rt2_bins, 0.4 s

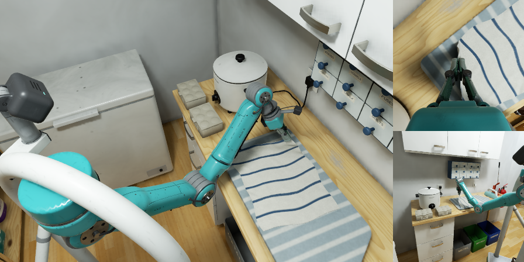R 936 -375 1018, 10 -49 -86, -98 -18 -1, 1. Camera 133 -453 1907, 59 35 -73, 42 -90 -9

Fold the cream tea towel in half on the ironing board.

0 88 116 166 94 123 129 255
